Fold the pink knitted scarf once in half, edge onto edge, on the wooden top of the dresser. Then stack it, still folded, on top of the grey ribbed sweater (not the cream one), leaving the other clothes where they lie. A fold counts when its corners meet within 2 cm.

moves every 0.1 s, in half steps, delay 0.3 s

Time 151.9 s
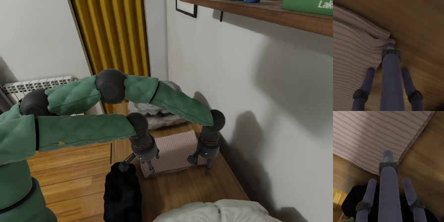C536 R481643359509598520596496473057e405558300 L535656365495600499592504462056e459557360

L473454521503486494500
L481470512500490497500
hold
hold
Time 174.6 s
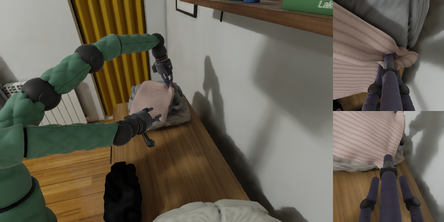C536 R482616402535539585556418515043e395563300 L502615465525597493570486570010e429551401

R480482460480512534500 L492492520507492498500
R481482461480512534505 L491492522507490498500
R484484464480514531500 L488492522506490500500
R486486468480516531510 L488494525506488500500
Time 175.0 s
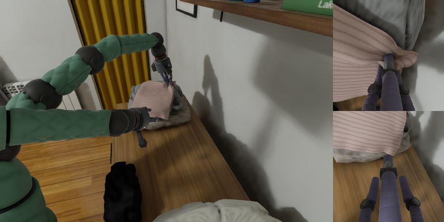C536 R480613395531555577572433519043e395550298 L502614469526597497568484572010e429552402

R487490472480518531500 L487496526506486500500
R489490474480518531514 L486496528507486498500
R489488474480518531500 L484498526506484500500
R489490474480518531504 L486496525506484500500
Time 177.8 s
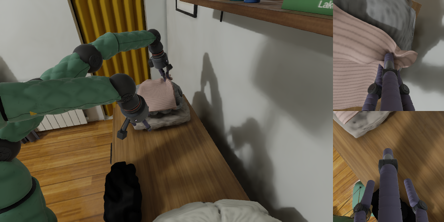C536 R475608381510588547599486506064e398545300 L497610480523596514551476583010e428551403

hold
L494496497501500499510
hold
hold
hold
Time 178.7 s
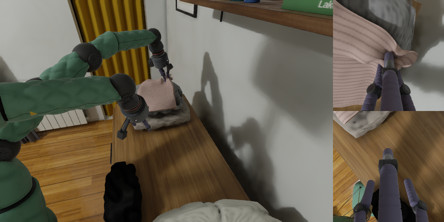C536 R475608381510588547599486506064e398545300 L497609479523596514551476583017e428550402

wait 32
L497496497500500500515
hold
hold
hold
hold
L494496497
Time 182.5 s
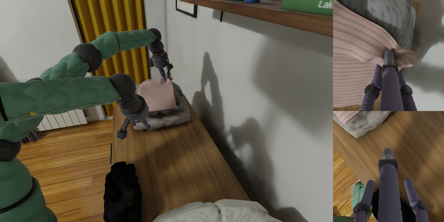C536 R475608381510588547599486506064e398545300 L497609479523596514550476583020e428550402

L494496497500500500527
hold
hold
hold
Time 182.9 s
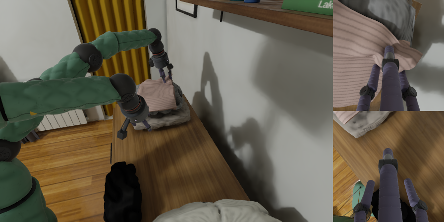C536 R475608381510588547599486506064e398545300 L497609479523596514550476583035e428550402

hold
hold
hold
L494484495
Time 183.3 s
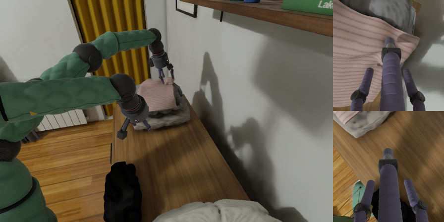C536 R475608381510588547599486506064e398545300 L497609479523596514550476583062e428550402

L491470492501502501500
L490456491503504503500
L488452489502504504500
L488456489502504504500
L488464492
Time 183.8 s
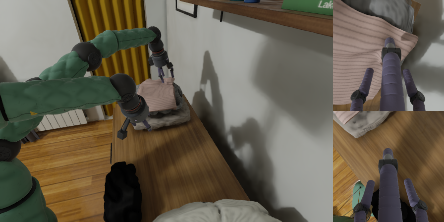C536 R475608381510588547599486506064e398545300 L497607479522596514551476583062e428549402

L491478495
hold
hold
hold
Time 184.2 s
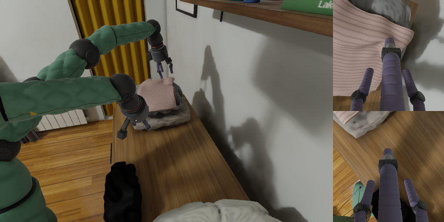C536 R475608381510588547599486506064e398545300 L496600478520597515553476581062e427546401

L513494501511498499490
L530492506524494497477
L550490507538492497500
L560490511544490496463
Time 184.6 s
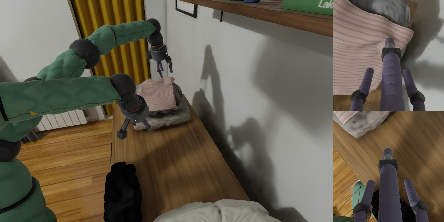C536 R475608381510588547599486506064e398545300 L495599478520597515553476581062e427546401

L566492514549488496500
L567496515551488495475
L564510515554488497500
L560520514554488500494
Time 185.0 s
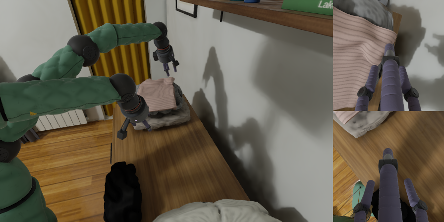C536 R475608381510588547599486506064e398545300 L505598480520591537549458576032e429542395

L557538511552488502500
L552544512551488503500e557574487
L543542509544490502500
L530534506537492501500
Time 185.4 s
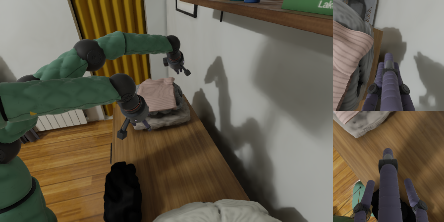C536 R475608381510588547599486506064e398545300 L516601483516574565543435563011e436544390

L517516502
L504506498511498499503
hold
hold
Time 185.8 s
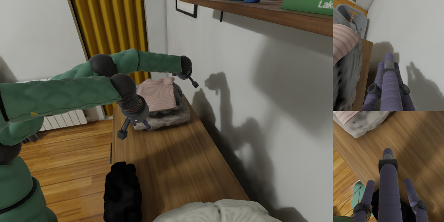C536 R475608381510588547599486506064e398545300 L524609485511555583541422547011e444555388

L496496499
L496496499500500500503
L496496499500500500495
hold
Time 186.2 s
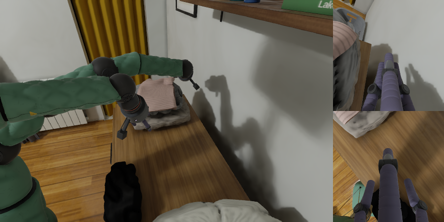C536 R475608381510588547599486506064e398545300 L525609485511553584540420545012e445557387

hold
hold
hold
L494496500
hold
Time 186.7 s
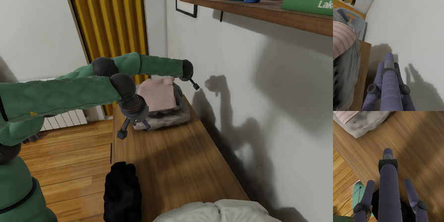C536 R475608381510588547599486506064e398545300 L525609485510553584540420545008e445558387

hold
hold
L502508510502504491500
L507520522508508483500
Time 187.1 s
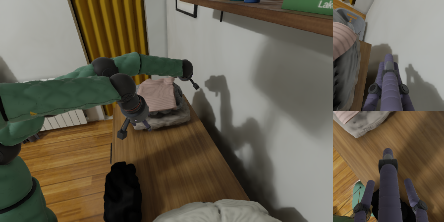C536 R475608381510588547599486506064e398545300 L525609485510553584540420545008e445558387

L509528529510510480500
L508526526510510480500
L504514517
L500504506
hold
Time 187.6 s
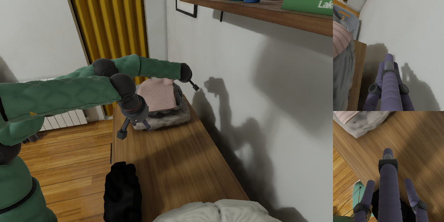C536 R475608381510588547599486506064e398545300 L526613489517549585536416541008e445560389

hold
hold
L494476492493498499500
L489456482484492499500
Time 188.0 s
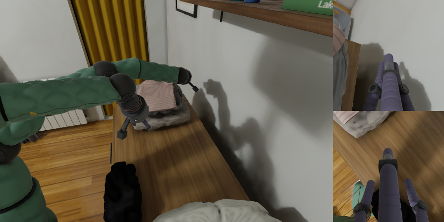C536 R475608381510588547599486506064e398545300 L527615491522546586532413538008e444562390

L483434465476486497500
L473434449470478497500
L463448434469474496500
L455466424470470494500
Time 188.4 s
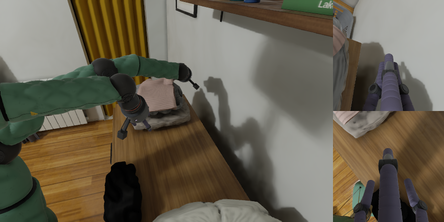C536 R475608381510588547599486506064e398545300 L527611489520550584530415543008e444559390

L449484422471468493500
L447492425474466493500
L450504436478470494500
L454514447484474494500
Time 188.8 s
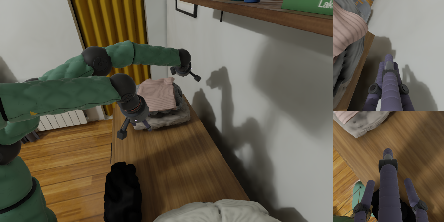C536 R475608381510588547599486506064e398545300 L521603478509564576519424562008e442548386

L460520464490480496500
L468520473493486496500
L475518480494488497500e494524492
L475516480494488497500e492542488
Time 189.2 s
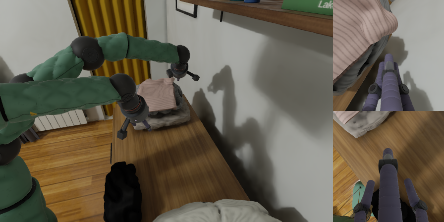C536 R475608381510588547599486506064e398545300 L513604467500573568504432573008e438540383

L469520477494488497500e488554484
L471518479496490496500e491550486
L480512487497494497500
hold
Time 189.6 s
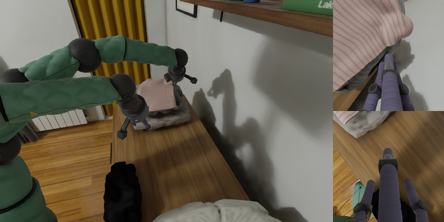C536 R475608381510588547599486506064e398545300 L508608463496575566497434575008e436541381

hold
hold
hold
hold
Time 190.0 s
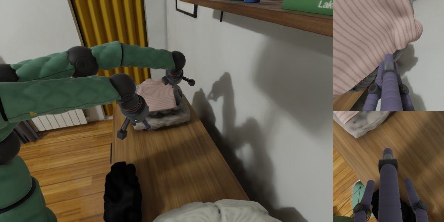C536 R475608381510588547599486506064e398545300 L506610461495577564494436576008e434546379

L498502509500502503500
L497510519500504503500
L496512529500504503500
L493508531
L492502530499502501500
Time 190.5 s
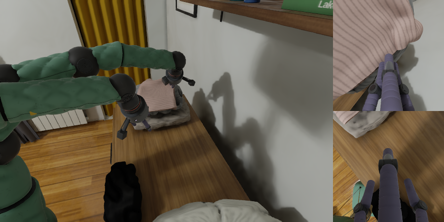C536 R475608381510588547599486506064e398545300 L506611462494577564495436576008e434546379

L492498530
L490496532
L490492532
L492492530
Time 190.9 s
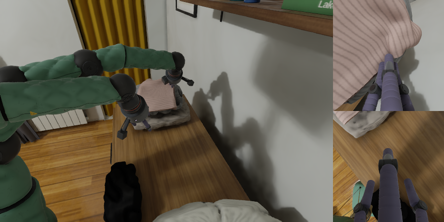C536 R475608381510588547599486506064e398545300 L505613468494577564497436577008e435549382

L494490530
L493492529
L494492527
L494494516
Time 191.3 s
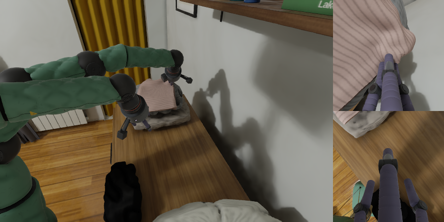C536 R475608381510588547599486506064e398545300 L504612474494577564497436577008e436552384

L495492509
hold
hold
hold
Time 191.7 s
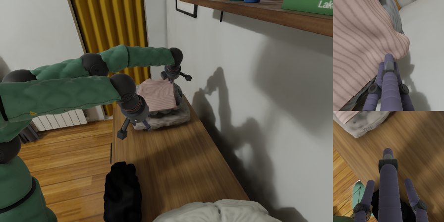C536 R475608381510588547599486506064e398545300 L504612478494577564497436577008e437554387

hold
hold
L497496497
L498496496
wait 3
L496494513
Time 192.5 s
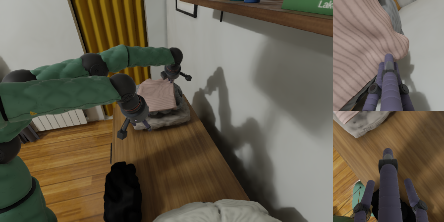C536 R475608381510588547599486506064e398545300 L504612478494577564497436577008e437554387

L496494526
L495492536
L496494537
L497492536
L495488533500500497500
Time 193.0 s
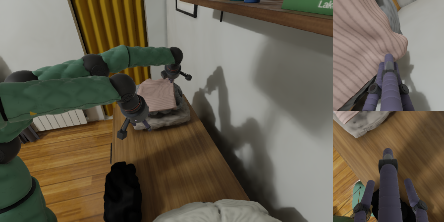C536 R475608381510588547599486506064e398545300 L504611480494577564497436577008e437555388

L491470522493500493500
L485450508484498491526
L473442479471496487500
L462450452458492486540
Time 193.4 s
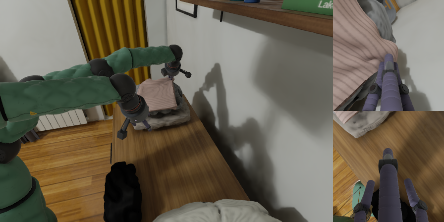C536 R475608381510588547599486506064e398545300 L504611487494577563497436577008e439561392

L454464431448490486540
L452476422444490487540
L454488420446490488540
L457498423450490493540
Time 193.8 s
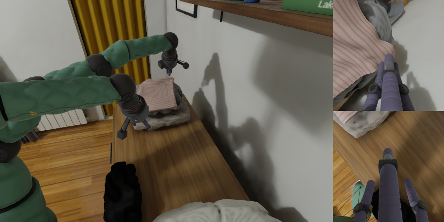C536 R475608381510588547599486506064e398545300 L501603485498586550491450586010e437556395

L464516438460492496540
L475536453470494500535
L481552464479494502500
L486554468483494504500
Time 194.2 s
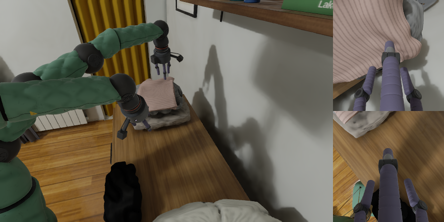C536 R475608381510588547599486506064e398545300 L493600472503598520483480596057e431548396

L486548474486496504500
L487540475489498503500
L491524483493498502500
L494508492
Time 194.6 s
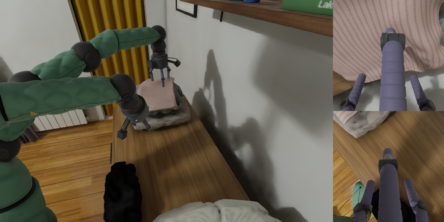C536 R475608381510588547599486506064e398545300 L490608465502600505479495598092e429548397

hold
hold
L496506499
L496516499
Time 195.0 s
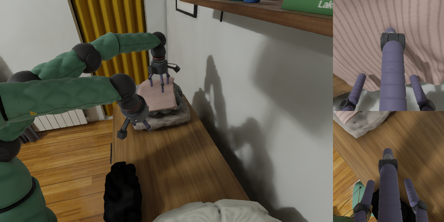C536 R475608381510588547599486506064e398545300 L489614462500600500477500597092e429549397

L496522499
L496520499
L497512497
L497504497
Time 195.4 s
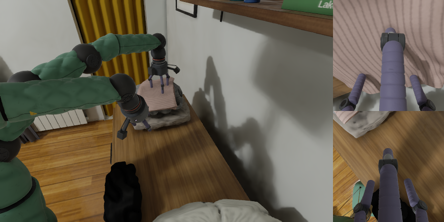C536 R475608381510588547599486506064e398545300 L489616462500600500477500597092e429549397

hold
hold
L499502489
L500502479
L503502470
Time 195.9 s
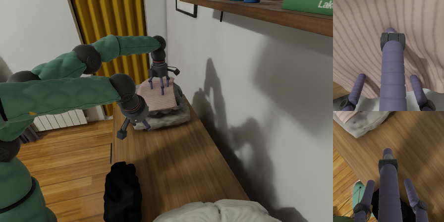C536 R475608381510588547599486506064e398545300 L489618462500600500477500597092e429550397

L504502466
L504502466
L504502469
L500502479
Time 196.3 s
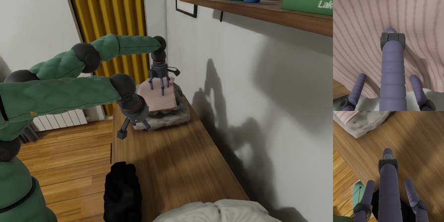C536 R475608381510588547599486506064e398545300 L489618460500600500477500597092e429548396

hold
hold
hold
hold
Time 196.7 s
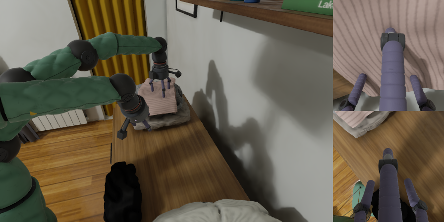C536 R475608381510588547599486506064e398545300 L491618455500600501477499597092e428545393

L499502483
L502502474
L504502466
L504502466
L505502467
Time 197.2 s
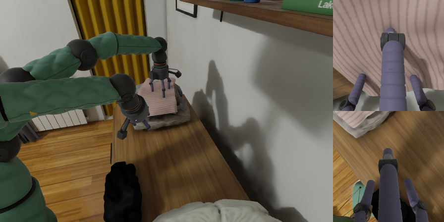C536 R475608381510588547599486506064e398545300 L491618455500600501477500597092e428544393

L504502469
L502502477
hold
hold
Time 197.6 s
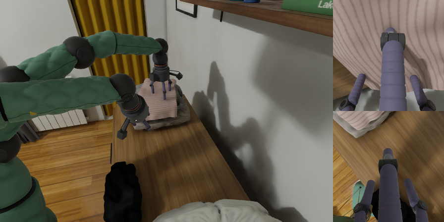C536 R475608381510588547599486506064e398545300 L492618450500600501477499597092e428542390

hold
hold
hold
hold
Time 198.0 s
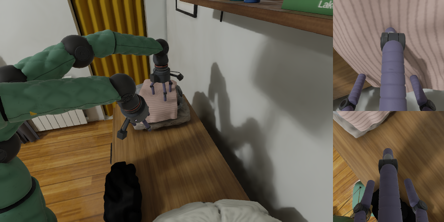C536 R475608381510588547599486506064e398545300 L492618447500600501477499597092e427540389

hold
hold
hold
hold
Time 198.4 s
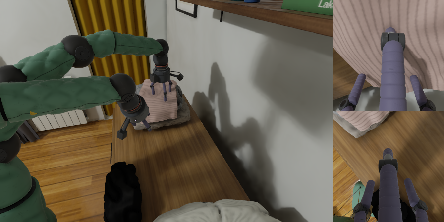C536 R475608381510588547599486506064e398545300 L492618447500600501477499597092e427540389

hold
hold
hold
hold
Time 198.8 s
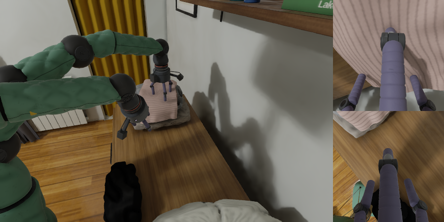C536 R475608381510588547599486506064e398545300 L492618447500600501477499597092e427540389

L501502487
L508502480
L510500474
L511502473
